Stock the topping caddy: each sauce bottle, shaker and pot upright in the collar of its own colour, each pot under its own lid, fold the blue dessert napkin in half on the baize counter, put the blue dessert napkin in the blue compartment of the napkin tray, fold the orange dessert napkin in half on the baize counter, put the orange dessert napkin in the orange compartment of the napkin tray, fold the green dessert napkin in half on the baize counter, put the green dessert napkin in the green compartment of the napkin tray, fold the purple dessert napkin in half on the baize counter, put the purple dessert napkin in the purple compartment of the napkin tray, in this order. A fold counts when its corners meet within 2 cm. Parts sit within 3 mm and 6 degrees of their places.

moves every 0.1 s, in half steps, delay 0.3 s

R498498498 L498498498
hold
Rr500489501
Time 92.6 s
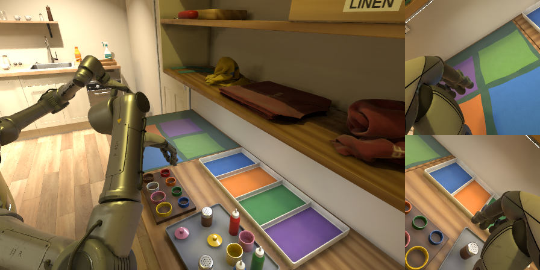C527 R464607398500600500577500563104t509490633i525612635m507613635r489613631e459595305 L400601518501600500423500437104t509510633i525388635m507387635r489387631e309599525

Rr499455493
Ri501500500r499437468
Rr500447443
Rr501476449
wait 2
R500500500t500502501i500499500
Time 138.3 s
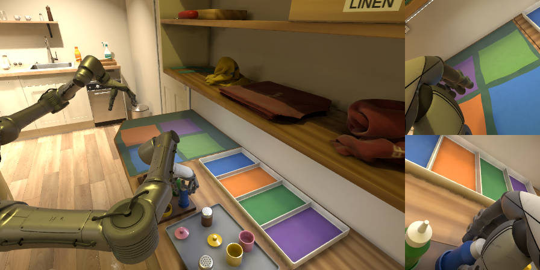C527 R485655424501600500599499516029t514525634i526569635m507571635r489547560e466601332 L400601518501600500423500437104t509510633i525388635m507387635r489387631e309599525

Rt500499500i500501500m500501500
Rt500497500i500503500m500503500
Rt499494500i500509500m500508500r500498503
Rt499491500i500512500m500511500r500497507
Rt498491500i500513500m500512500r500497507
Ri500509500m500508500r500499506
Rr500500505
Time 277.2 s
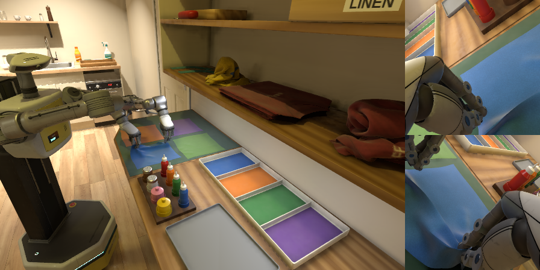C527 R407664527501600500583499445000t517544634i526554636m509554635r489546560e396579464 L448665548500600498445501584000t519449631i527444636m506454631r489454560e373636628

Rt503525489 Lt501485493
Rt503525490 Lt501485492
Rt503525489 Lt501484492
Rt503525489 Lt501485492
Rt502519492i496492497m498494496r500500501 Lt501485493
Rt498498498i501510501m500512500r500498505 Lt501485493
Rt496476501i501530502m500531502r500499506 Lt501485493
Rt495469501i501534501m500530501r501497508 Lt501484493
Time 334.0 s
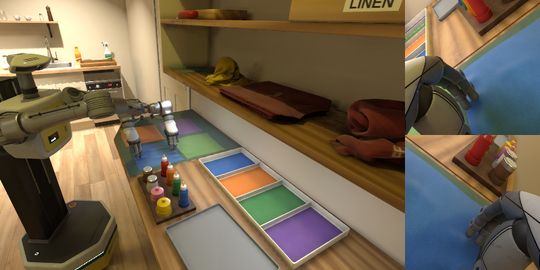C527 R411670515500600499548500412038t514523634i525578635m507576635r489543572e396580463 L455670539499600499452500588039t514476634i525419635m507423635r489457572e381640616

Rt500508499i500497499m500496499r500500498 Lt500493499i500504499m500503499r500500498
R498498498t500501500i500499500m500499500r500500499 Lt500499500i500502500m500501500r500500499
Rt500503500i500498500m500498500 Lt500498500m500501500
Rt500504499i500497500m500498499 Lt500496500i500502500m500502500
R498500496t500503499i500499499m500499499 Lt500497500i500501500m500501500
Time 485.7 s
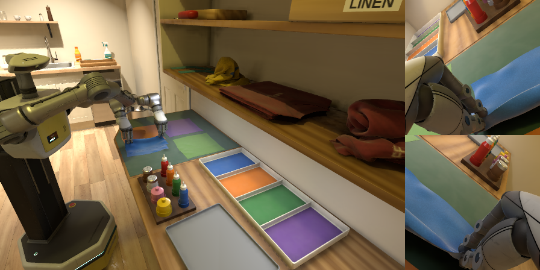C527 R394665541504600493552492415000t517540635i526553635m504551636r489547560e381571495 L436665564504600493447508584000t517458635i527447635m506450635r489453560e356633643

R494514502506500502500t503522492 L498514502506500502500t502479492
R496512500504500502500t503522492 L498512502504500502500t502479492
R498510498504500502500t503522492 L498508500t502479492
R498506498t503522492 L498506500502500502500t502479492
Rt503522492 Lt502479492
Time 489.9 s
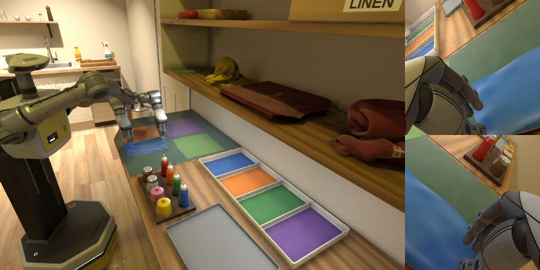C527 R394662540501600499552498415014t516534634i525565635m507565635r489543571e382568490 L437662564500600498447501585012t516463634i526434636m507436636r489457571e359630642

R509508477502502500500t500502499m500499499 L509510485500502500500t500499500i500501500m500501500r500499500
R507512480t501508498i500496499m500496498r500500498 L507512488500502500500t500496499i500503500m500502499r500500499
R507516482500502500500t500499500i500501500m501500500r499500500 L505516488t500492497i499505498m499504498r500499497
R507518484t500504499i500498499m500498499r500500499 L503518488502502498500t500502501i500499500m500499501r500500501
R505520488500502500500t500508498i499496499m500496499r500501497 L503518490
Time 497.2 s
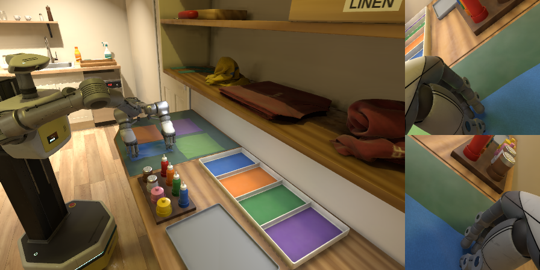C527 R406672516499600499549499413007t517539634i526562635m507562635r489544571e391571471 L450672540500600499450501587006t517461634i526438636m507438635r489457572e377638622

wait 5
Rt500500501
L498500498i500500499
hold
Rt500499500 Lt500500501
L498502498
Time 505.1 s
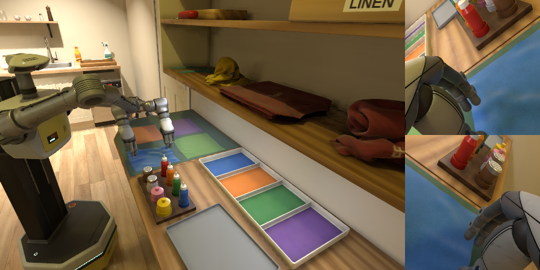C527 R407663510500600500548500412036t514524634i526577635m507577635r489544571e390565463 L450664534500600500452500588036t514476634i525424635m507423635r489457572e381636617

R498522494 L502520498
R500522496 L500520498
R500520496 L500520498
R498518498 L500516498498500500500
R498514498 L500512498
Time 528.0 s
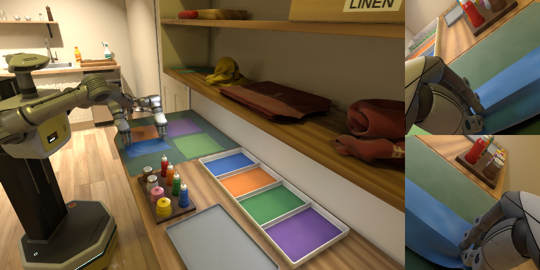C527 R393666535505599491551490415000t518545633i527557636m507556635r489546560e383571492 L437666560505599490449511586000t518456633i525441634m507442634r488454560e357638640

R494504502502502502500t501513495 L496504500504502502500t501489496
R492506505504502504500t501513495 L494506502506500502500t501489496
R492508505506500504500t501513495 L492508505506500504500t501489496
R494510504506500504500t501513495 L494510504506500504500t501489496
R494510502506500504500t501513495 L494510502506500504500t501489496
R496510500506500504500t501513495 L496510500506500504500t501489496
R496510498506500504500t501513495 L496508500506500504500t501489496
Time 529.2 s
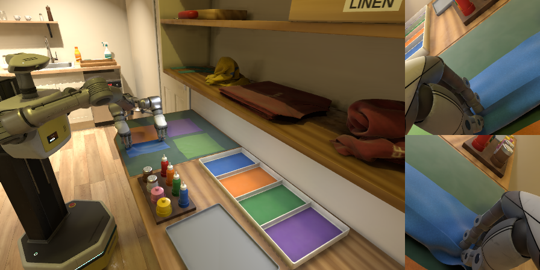C527 R391670538500600498551499414000t518545633i527557636m507556635r489546560e385575490 L435670562500600499450501586000t518456633i525441634m507442634r488454560e359637639

Rt501513495 Lt501489496
Rt501512496i497493497m500495497r500500501 Lt500490496i499505498m499505497
Rt499502499i498500499m500502499r500499504 Lt499498499i500499500m499499499r501501503
Rt498490501i500512501m500512501r500497507 Lt498510501i500491501m500489501r501501507
Rt497483501i500515500m500516500r500499506 Lt497516501i500487501m500486501r501502510
Rt497483501m500514501r500499506 Lt497516502m500487502r500502507
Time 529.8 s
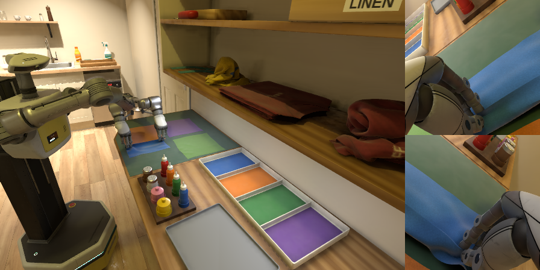C527 R391670538500600499550500414000t518546633i526557636m507556635r489546560e385575490 L435670562499600500450500586000t518456633i525441634m507442634r488454560e359637639

Rt498491500m500507500r500499505 Lr500501504
Lt499505501m500498500
Lt500501500
Lt500499500
hold
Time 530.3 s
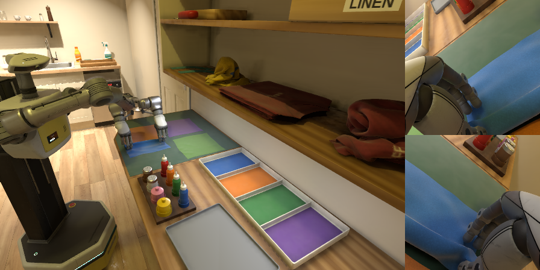C527 R391670538500600499551500414028t515529634i526573636m507573635r489543570e385575490 L435670562499600500450500586028t515472634i525428635m506427636r489457571e359637639

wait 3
R498496498 L498494498
R498492498 L498490498
R498488498 L498486498
R498484498 L498484498
R498480496 L500480496
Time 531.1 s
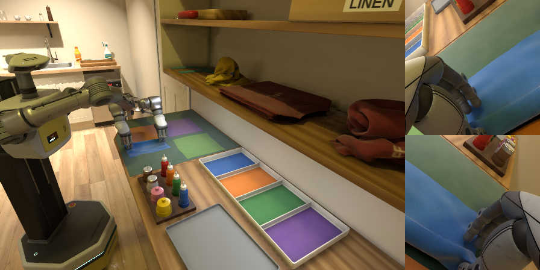C527 R391670538500600499551500414028t515528634i526573636m507573635r489543571e385575489 L435670562499600500450500586028t515472634i525428635m507427635r489456571e359636639

R500476494e496484496 L502476494
R501474492 L501472492
R503474490 L503472488
R505478486m500499500 L505478486
R505484484 L505486486
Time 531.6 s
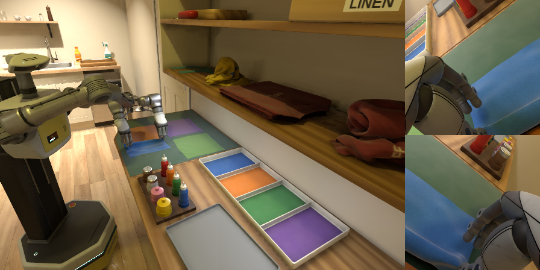C527 R392665537500600499551500414028t515528634i526573636m507573635r489543571e385571488 L436665561499600500450500586028t515472634i525428635m507427635r489456571e361634639

R503492490 L501492490
hold
hold
hold
R502502494t500501500i500496499m500498500 L502500494t501497500i500502500m500502500
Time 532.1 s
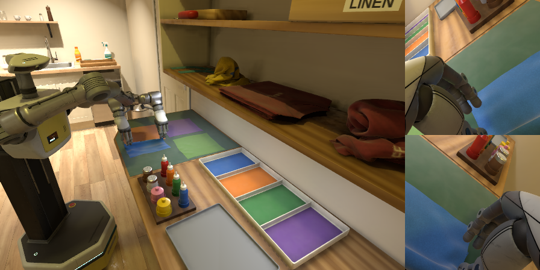C527 R393662535500600499551500414028t515528634i526573636m507572635r489543571e385568485 L437662559499600500450500586028t515472634i525427635m507427635r489456571e364633637

R505504488t501505501i500492500m500494501 L505504490t501493500i500505500m500506500
R509506483t501508501i500490500m500491501 L509506485t502490500i500509500m500509500
R511508481t502510500i500495500m500495500 L511508481t501495500i500504500m500505500
R513510479500502500500t501505500i500496500m500495500 L513510479498500498500t501496500i500505500m500505500
R515510479t500501499m500498499 L515510477i500501500m500501500
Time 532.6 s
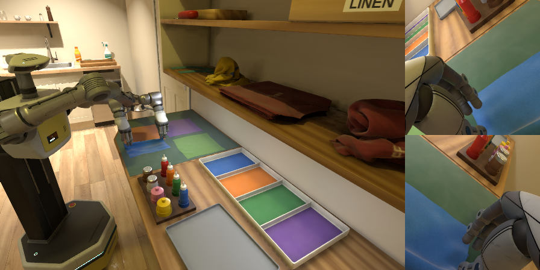C527 R394663533500600499550500414018t516532635i526566636m507567636r489543571e386569483 L438663557499600500450500586017t516465634i525432635m507433635r489456571e365634636

R513512479t500504499i499496499m500496499r500500499 L513512477t501493498i500504499m500503499r500500499
R511514479t500501500i499499500m500499500r500501500 L511512479500502500500t500498500i500502500m500502500r500500501
R507518482t500502499i499498499m500499499 L509516483t500496499i500502500m500502500r499500500
R505520484t500507498i499496499m500496499r500500498 L505520486t500492498i499504499m500504499r500500498
R503520488t500500501i500501500m500501500r500500501 L503522490t500501500i501500500m501500500r500501500
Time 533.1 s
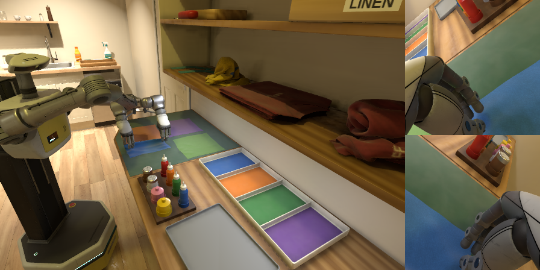C527 R398666528499600499550500413005t517540634i525561635m507561635r489543571e388570480 L442666552499600499450501587004t517459634i525438635m507438635r489456571e368636632

R501518492m500501501 L501518492t499504501i500499500m500499500r500500501
R500514496i501503501 L500514494m500498501
R500510498 L498508494
L498504496
R498500498
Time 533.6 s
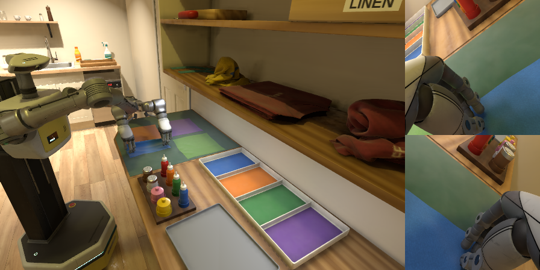C527 R400671526499600499550500413006t517540635i525562635m507562635r489544572e389573479 L444672550499600499450501587005t517460634i525438635m507438635r489457571e369640629

L498498498
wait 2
L498498498
R498500498 L498500498
R498502498 L498502498
hold
R498500498 L498502498
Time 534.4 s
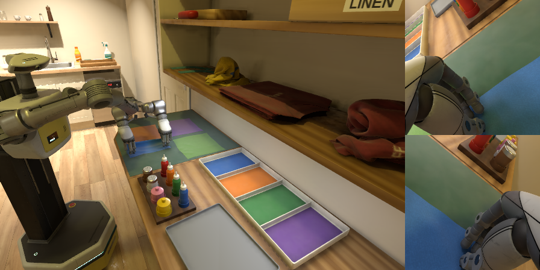C527 R400672526499600499550500413006t517539635i526562636m507562635r489544572e389574479 L444672550500600499450501587006t517460634i525438635m507438635r489456572e369640629

R498502498
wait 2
R498500500t500499499 L496502502
R496500502 L494502504
R492500506 L492502506
R491500511 L491500511t500502501
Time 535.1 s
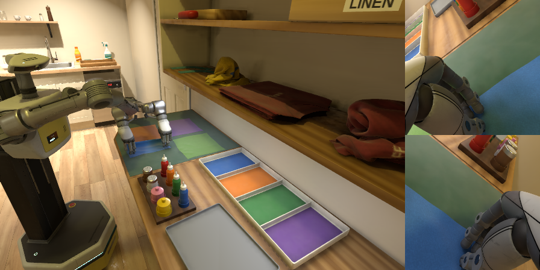C527 R399673526499600499550500413005t517540634i526562636m507562635r489544572e390574479 L444673550500600499451501587005t517460634i525438635m507438635r489456572e369640629

R489500513 L489500515t499503501
R487500515t500499501 L487502515
R487500517t500501500i499497499m500498499r500500499 L487502517t499504501
R487500519t500505498i499495498m500496498r500500497 L485502519
R487500519t500507498i499494498m500495498 L485502519m500501500
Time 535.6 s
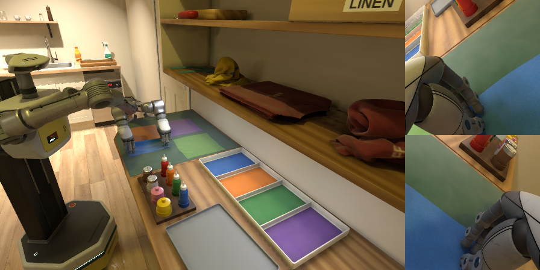C527 R398673529500600499550499413006t517539634i526562636m507562635r489544572e389575482 L442673552500600499451501587004t517459634i525438635m507438635r489456572e367640632

R485500519t500504499i500497499m500497499r500500497 L485502517t499504501
R485500517t500504499i500498500r500500497 L487502517t499505501
R487500515t499502500r500500497 L487502519i501501501
R489500515t499499500i500499500r500500497 L487502517
R489502515t499494502i500504501m500505502r500500505 L487502515
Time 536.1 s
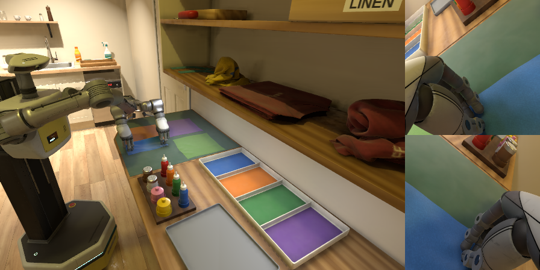C527 R394673534500600499550499413000t518545632i525558634m507557633r489544568e387576487 L439673557500600499450501587005t517460634i525438635m507439635r489456572e363639636

R491502513t499494502i500505501 L489502513t499504501
R491502509r500500505 L491502511i500500499
Ri500501500 Lm500499500
R496504502 Li499499499
Rt499497501i500499500 Li500499500
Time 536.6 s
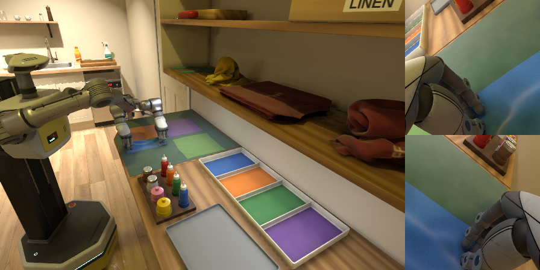C527 R392673537500600499550499413005t517541634i526564636m507561635r489544571e386577490 L436673561500600499450501587005t517461634i526439636m507439635r489456572e359638639

Rt499496501i500498499
Ri500497499
R496502502t499495501
R494502504i500497500 L496500502
R494502506t499495501
R492500506i500499500 L496502502
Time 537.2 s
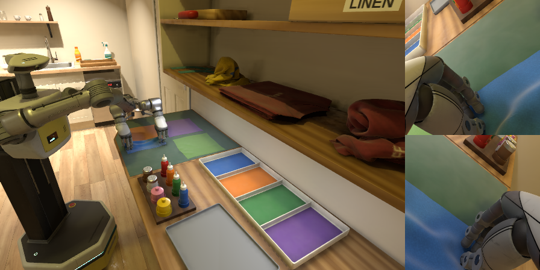C527 R392673538500600499550499413005t517541634i526562635m507562635r489544571e386577490 L436673561500600499451501587006t517461634i526438635m507438635r489456572e359638639

R493502508t499495501 L496502502
R493502508i500501500 L496500504
R493500508 L496500504
R493500508 L496502502
Ri500501500
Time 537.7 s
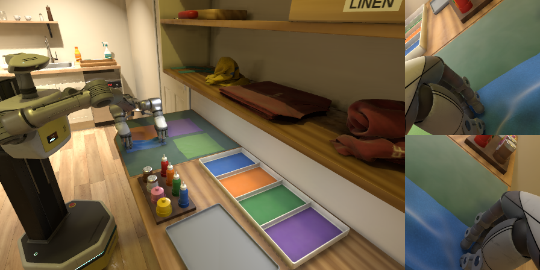C527 R391673540500600499550499413005t517540634i526561635m507562635r489544571e385577492 L436673562500600499451501587006t517461634i526438635m507438635r489456572e359638639

R496502502t499496501 L496502500
hold
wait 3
R498496500 L498498498
R500492498500502500500 L498492498
R502486496 L498486496
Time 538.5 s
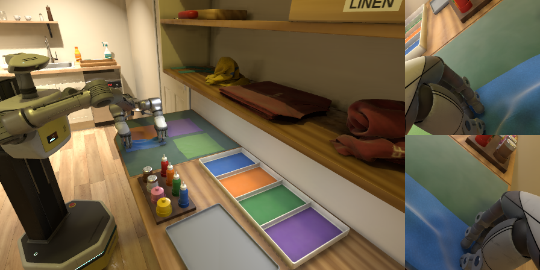C527 R390673541500600499550500413006t517540634i526562635m507562635r489544571e384578493 L435673562500600499451501587006t517461634i526438635m507438635r489456572e358638640

R502482494t500502500 L500484496t500500499
R500486496 L500488496t501497499
Rt501503499
L498496498
Lt500499500
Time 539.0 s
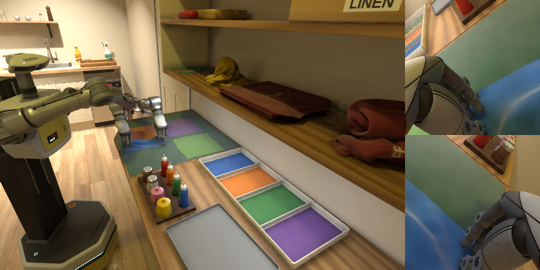C527 R390670541499600499549500413008t516537635i526562635m507562635r489544571e384576492 L435671562500600499450501587008t516463634i526438635m507438635r489456572e359637640

R498496496t500498500i500502500m500502500 L498496496t500502500i500497500m500497500
R499490492502500498500t499495500i500505500m500505500 L498488494502500500500t499506500i500494500m500494500
R503482488t499492500i500508500m500509500 L497480490t499509500i500491500m500491500
R505480482500500498500t498490500i500510500m500510500 L499478488t498510500i500490500m500490500
R505482480t498490500i500511500m500511500 L501482488500502500500t498510500i500490500m500490500
R507484480500502500500i500507500m500507500 L505484488t499506500
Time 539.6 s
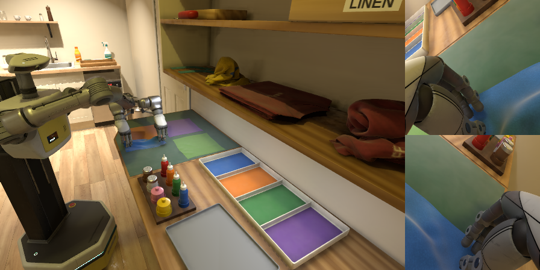C527 R391668540500600500549500413016t516535634i526567635m507567635r489544571e385574490 L435668561500600500450500587017t516466634i526433635m507432635r489456572e360636639

R507486482 L505484488
R507488482 L503484488t500501500
R505488486t500499500 L501486488502502500500
R503490490 L501490490
R501492492 L500492494
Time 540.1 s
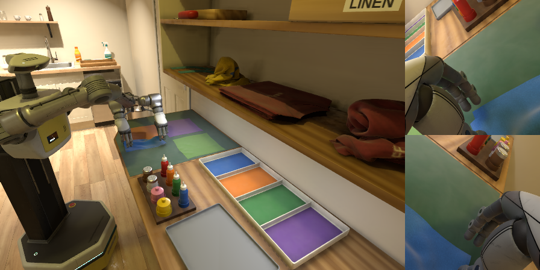C527 R393664535500600500548500412036t514525634i526577635m507577635r489544571e386571486 L437665559499600500451500587036t514475634i526423635m507423635r489456572e363634637

hold
hold
hold
R498502500t501504500i500497500m500496500 L498502502t501496500i500502500m500503500
R496504504t501507500i500494500m500493500 L498504506t501493500i500506500m500507500
R495508508t502510500i500491500m500490500 L497508510498498500500t502490500i500509500m500510500
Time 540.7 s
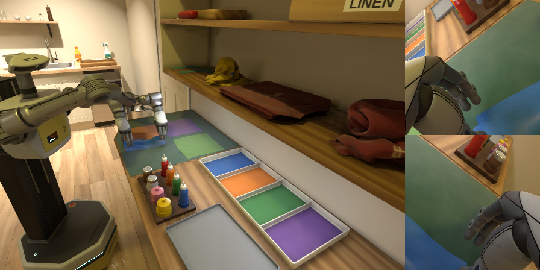C527 R394663534500600500548499412036t514524634i526577635m507577635r489544571e386570484 L437663558499600500452500588037t514476634i526423635m507423635r489456572e364634637

R493510512t502511500i500489500m500489500 L495510512t502489500i500511500m500511500
R491512515t500501500i500499500m500499500 L495514514t501494500m500504500
R491514513500498500500t500506498i499497499m500496498r500500499 L497516516500498500500t500496499i499502500m500502499r500500499
R493518508t500501500i500498500m500497500r500499500 L497518512t500501500i499500500m500501500r501500500
R494520506t500503500 L497518508t500498500i500503500m500504500
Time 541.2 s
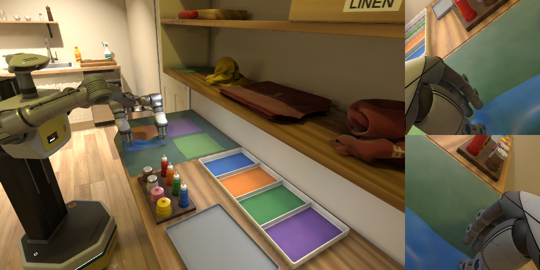C527 R393666537500600499548499412013t516536634i526566635m507565636r489544571e385572487 L437666560499600499451500587012t516463634i526434635m507435635r489456572e362635638

R494518502t500501501i500497501 L496518504t500497500i500502500m500501500
R496514500t500502499i500499499m500498499 L498518502t501489497i499505499m500504498r500500497
R496510500t501509497i499495498m500495497r500501498 L498512500t500499500i500501500m500502500r499500500
R498506500t500501500i500498500m500499500r500501500 L498508498t500499500i500501500m500501500r499500500
R498504498t500503500i500498500m500499500r500501500 Lt500495498i500503499m500503499r500500498
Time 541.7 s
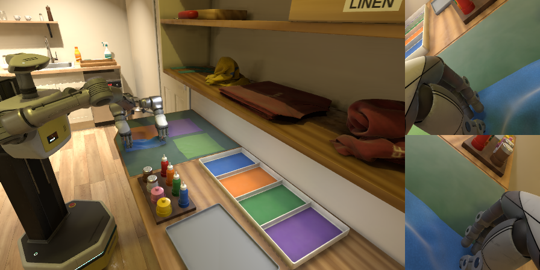C527 R392671538500600499549499413008t517538634i525563635m507562635r489543571e385576490 L436671563499600499451500587005t517459634i525437635m507437634r490456571e359637639

Rt500506498i499496499m499497499r500500497 Lt499502500i500499500m500499500r500500501
Rt499497501i500501500m500502500r500500501 Lt500497499i500501500m500502500r500500499
Rt499496502m500502501 Lt500494498i499503499m500503499r500499498
Lt501488496i499506498m499506498r500500497
Rm500501501 Lt499506502i501499501m500498501r500500502
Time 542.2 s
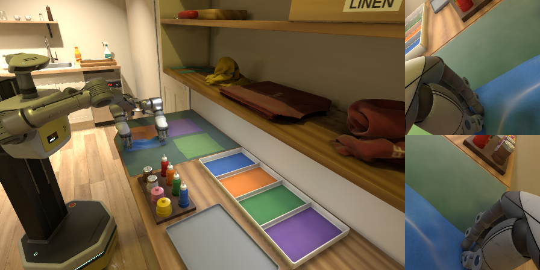C527 R392672538500600499549499413000t518545632i525559634m506558634r489544569e385577490 L436673563499600499451500587002t517457633i525439635m507439634r489457570e359638639

R498500498 L498500498i501498501m500496502
L498502498r500500503
R498502498 L498502498
L498502500t500502501
hold
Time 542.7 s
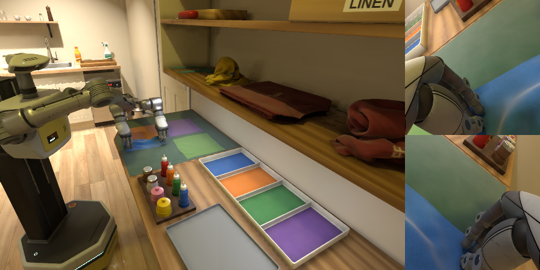C527 R392672538500600499549499413006t517539635i525562635m507562635r489544572e386577490 L436673563499600499451500587003t517459634i526439635m507439635r489456571e359638639

R498500498 Lt499503501i500499501
R500502498 L500502498t499504501
R500502496 L500502496m500499501
R502502494 L502502494t499504501
R503502490 L503502490t499504501i500497500
R507502486t500501499 L505502486
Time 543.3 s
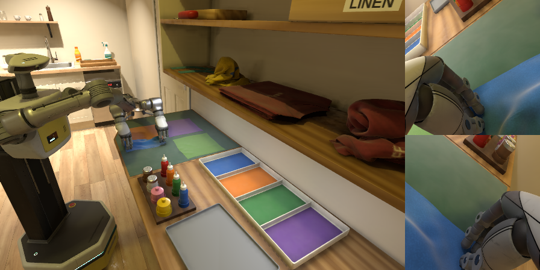C527 R392673538500600499549499413006t517539635i525562635m507562635r489544572e386577490 L436673563499600499451500587003t517459634i525440635m507439635r489456571e359638639

R509502481 L507502482
R509502477 L509502479i501500500
R510500475 L511502477i500501500
R510500473t500503499 L510502475t501497499i500501500
R512500473 L510502471t501495499
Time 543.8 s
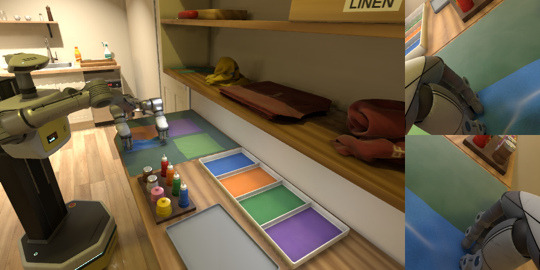C527 R393673536500600500549500413007t516538634i525562635m507562635r489544572e387577487 L438673560499600499450500587011t516465635i525437635m507438636r489456571e362638637

R512500473 L510500471t501495499
R512500473t500503499m500499499r500500499 L510500471t501495499
R512500473t500506499i500498500m500497499r500500497 L512500471t501496499
R512500473t501509497i499496499m500495498 L512500471
R510500471t500509497r500500497 L512500473m500500499
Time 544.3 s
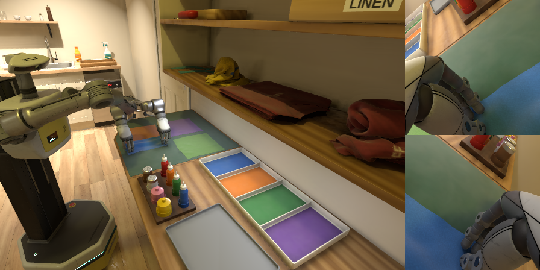C527 R397673530500600500549500413004t517540634i525561635m507561635r489544572e389575482 L441673554499600499451500587007t516462635i525438635m507438636r489456571e367640632

R510500471t500504499r500500497 L510500471
R512500473t499493502i501504501m500505502r500500503 L510500471
R512500473i502505502 L510500473
R512500473t499494502i502506502 L512500473m500500501
R512502473t499496501r500500501 L512500473
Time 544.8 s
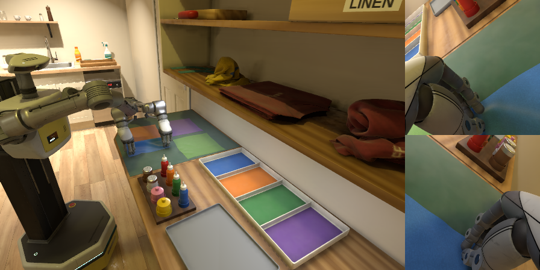C527 R400673523500600500549500413000t518546632i524558634m507557633r489544567e391574476 L445673547499600499451500587005t517459634i525439635m507438635r489456571e372641626

R512502471i501505502m500502501 L512500473t500500499
R512502471t500501500m500501500 L512500473t500501500
R512502471 L512500471
R512502471t500503500 L512500473i501498501
R512502471 L512500473m500498500
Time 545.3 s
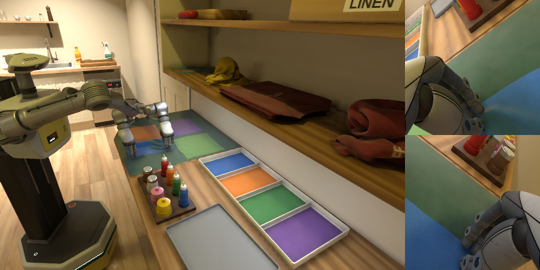C527 R404673516500600500549500413009t516536635i526562636m507562635r489544571e392573470 L448673541499600499451500587004t517460634i525439635m507439635r489456571e376641621

R512502471t501504499i500503500 L512500473
R512502471 L512500473t500499500i500498501
R512500473t501504499i500502500 L510500473i500497501
R512500475 L510500475
R511500477i500501500 L508500475m500501500
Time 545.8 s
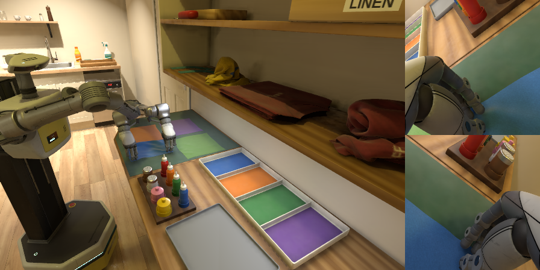C527 R407673510500600500549500413008t516538635i526563636m507562635r489544571e393572464 L452673534499600499451500587006t517461634i526439635m507438635r489456571e380641615

R509500479t500499500 L509500477t500498500
R507500482i500500501 L507500482i501497501
R505500484t500498500 L505500486
R503502488 L503500490
R501502490i501502500 L503502492i500497500
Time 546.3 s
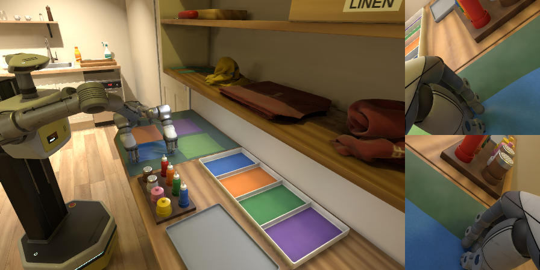C527 R410673504500600500549499413006t517540634i526563635m507562635r489544571e393572459 L455673529499600499451500587006t517461635i525439636m507439635r489456571e383641610

hold
R500502496t500501500
hold
Ri500502501
R500500498t500502500 L498500498i500500501
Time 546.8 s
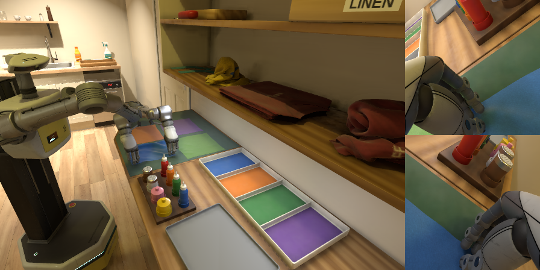C527 R411673502500600500549500413007t516538634i526562635m507562635r489544571e393572457 L456673527499600499451500587007t517461635i526437635m507439635r489456571e384641608

R498496500 L498496498
R496490502 L498492500t500499499
R494484504500500502500i500501500 L494484502500500498500i501500500
R494480504i500499499 L492478505t500501500i500501499
R494486504t500499500i500498499
hold
L498498498
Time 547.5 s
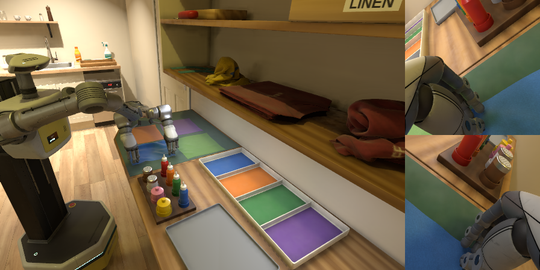C527 R411670503499600499549500413006t517540634i526563636m507562635r489544571e393570457 L455671527500600499451501587005t517460634i526437636m507439635r489456571e384640610

R500498498
R498496498t500498500i500502500m500502500 Lt500502500i500498500m500497500
R492490505t499495500i500506500m500505500 L494488506t499506500i500495500m500494500
R487486513500500498500t499492500i500509500m500508500 L489482515t499509500i500492500m500491500
R483488521t498490499i500511500m500510500 L485484519500502500500t498510500i500490500m500490500
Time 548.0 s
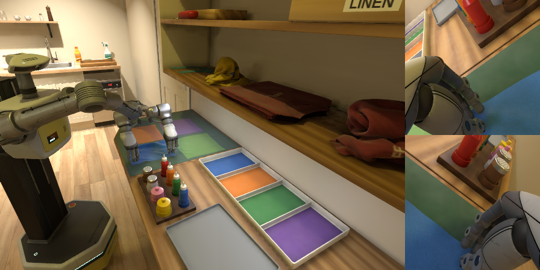C527 R411670503499600499549500413007t517539634i526562635m507563635r489544571e393570457 L455670527500600499451501587007t517461634i526438635m507438635r489456571e384640610

R484492525t498489499i500510500m500510500 L483492521t498510500i500490500m500490500
R486494525t499493500 L483494521i500493500
R484496525 L483494521
R483496523500502500500 L483494521
R483494523 L483494521500502500500
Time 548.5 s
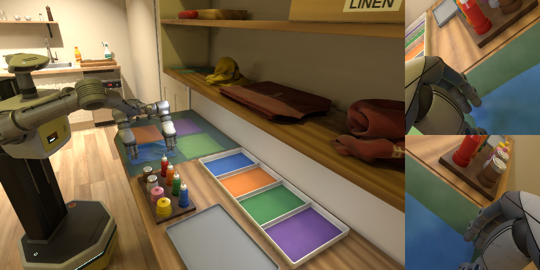C527 R407667509500600499549499413034t514526634i526576635m507576635r489544571e392569462 L452667533500600499451501587034t514474634i526424635m507424635r489456571e381639615

R483496523 L483496521
R483500521 L485500521
R485504519 L487504517
R489504517 L489504515
R491504511 L493504510
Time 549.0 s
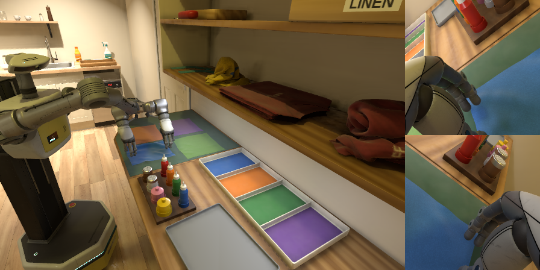C527 R403667515500600499548499412036t514525634i526577635m507577635r489544571e391569468 L448667538500600499452501588036t514476634i526423635m507423635r489456571e377639620

R492504506 L494504506
hold
hold
hold
R498500498 L498500498
